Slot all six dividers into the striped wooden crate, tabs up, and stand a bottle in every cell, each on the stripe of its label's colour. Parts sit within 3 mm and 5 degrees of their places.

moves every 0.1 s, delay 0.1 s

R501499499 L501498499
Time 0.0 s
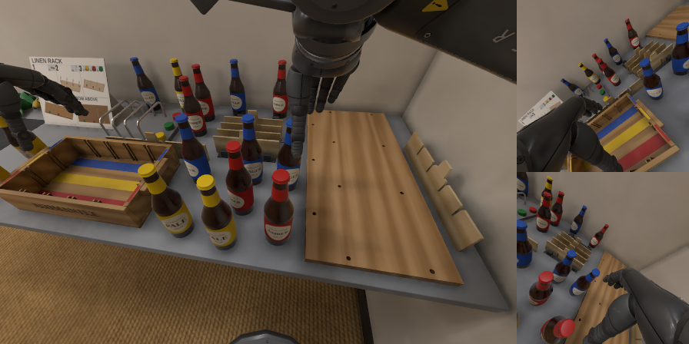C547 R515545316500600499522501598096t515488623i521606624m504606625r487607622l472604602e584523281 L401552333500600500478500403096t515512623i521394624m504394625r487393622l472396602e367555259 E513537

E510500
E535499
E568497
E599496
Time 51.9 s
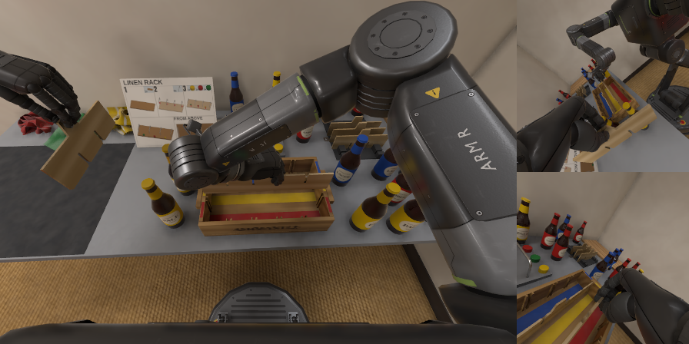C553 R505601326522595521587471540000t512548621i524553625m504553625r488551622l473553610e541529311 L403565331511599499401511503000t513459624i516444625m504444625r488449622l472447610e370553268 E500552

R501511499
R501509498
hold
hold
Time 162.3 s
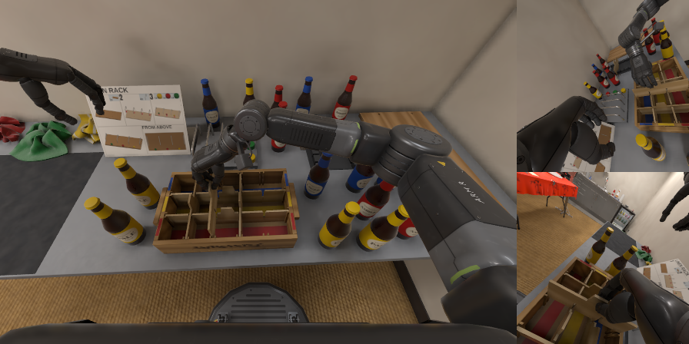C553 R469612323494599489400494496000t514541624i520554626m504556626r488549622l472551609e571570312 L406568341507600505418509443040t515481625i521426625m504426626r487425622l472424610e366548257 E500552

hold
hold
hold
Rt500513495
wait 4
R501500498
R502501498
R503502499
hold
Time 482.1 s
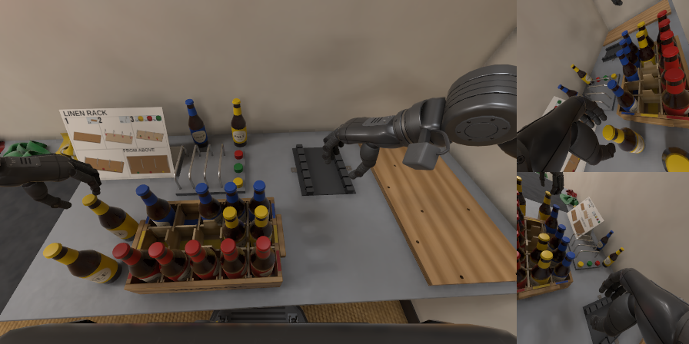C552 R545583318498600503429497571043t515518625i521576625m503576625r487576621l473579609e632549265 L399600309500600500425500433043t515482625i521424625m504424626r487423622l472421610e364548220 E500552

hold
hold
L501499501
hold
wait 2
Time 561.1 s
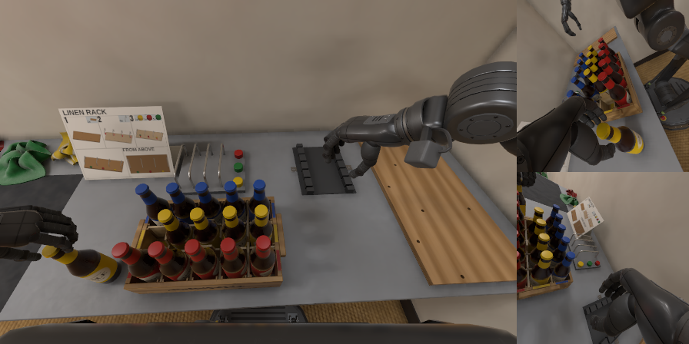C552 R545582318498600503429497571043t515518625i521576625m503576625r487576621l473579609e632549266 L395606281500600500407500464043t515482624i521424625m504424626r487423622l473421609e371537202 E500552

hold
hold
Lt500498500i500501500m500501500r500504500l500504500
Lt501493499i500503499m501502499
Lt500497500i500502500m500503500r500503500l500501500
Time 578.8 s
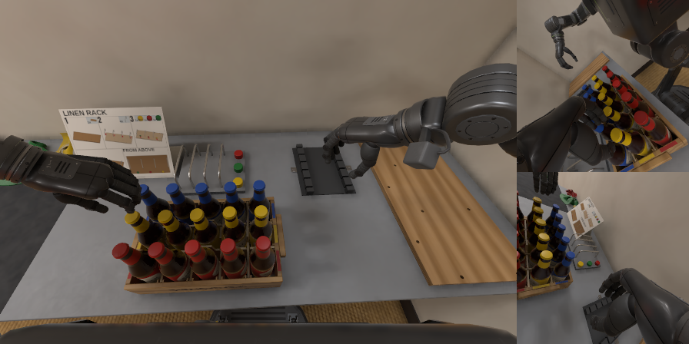C552 R545583318498600503429497571043t515518625i521576625m503576625r487576621l473579609e632549265 L429589297505600507400505495041t515481624i521425625m504425625r487424622l472423609e363544231 E500552

L452487508497491501500
L448491508497492500500t500503500i500497500m500497500r500497500l500498500
L447493509497492500500r500498500
L448494508497492501500t500502500l500498500
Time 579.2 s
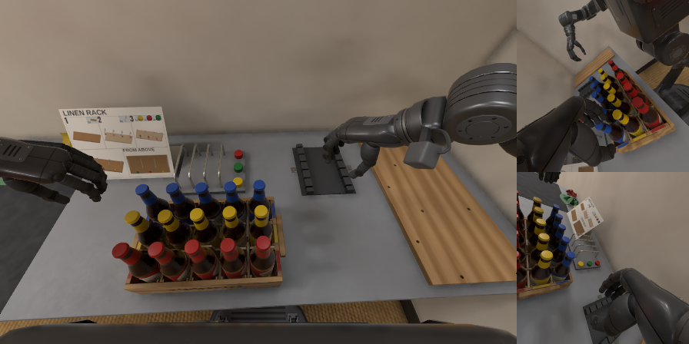C552 R545582318498600503429497571043t515518625i521576625m503576625r487576621l473579609e632549265 L412583300504600504401505485047t515484624i521422625m504423625r487422622l472420610e363542225 E500552

L459495507497493501500
L471496505498495501500
L485497503
hold
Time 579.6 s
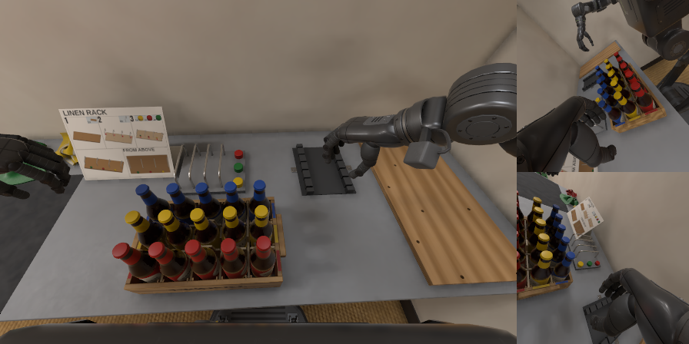C552 R545582318498600503429497571043t515518625i521576625m503576625r487576621l473579609e632549265 L395582302504600501403504475050t515486624i521421625m504421625r487421622l472418610e364541224 E500552

hold
hold
hold
hold
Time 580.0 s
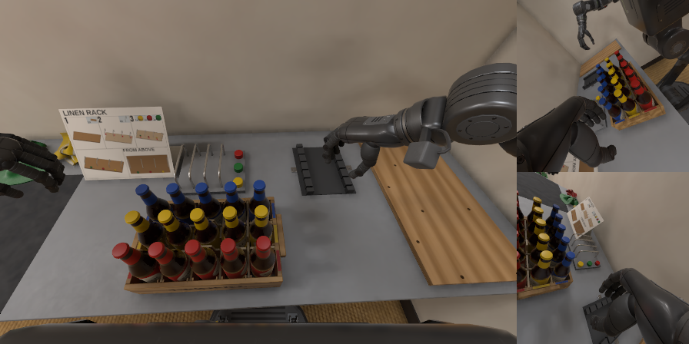C552 R545582318498600503429497571043t515518625i521576625m503576625r487576621l473579609e632549265 L393581302504600501403504475050t515486624i521421625m504421625r487421622l472418610e364541224 E500552

L501500501
hold
hold
L501499501
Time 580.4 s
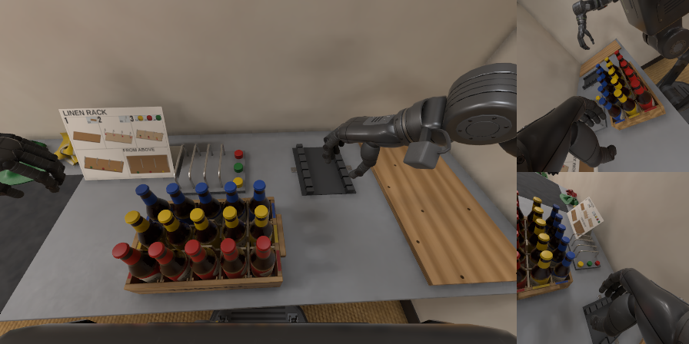C552 R545582318498600503429497571043t515518625i521576625m503576625r487576621l473579609e632549265 L393581302503600501403504475050t515486624i521421625m504421625r487421622l472418610e364541224 E500552

hold
L501499501
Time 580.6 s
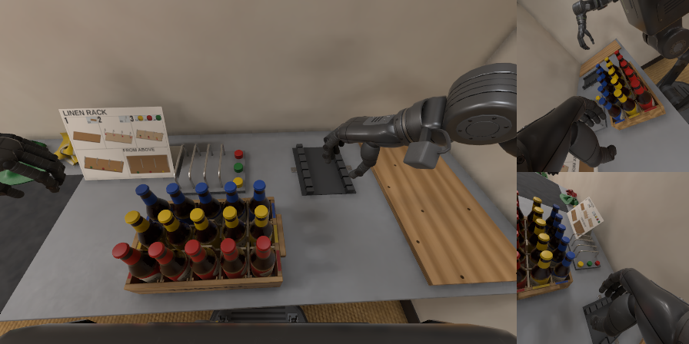C552 R545582318498600503429497571043t515518625i521576625m503576625r487576621l473579609e632549265 L393581302503600501403504475050t515486624i521421625m504421625r487421622l472418610e364541224 E500552

hold
hold
hold
hold
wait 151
done
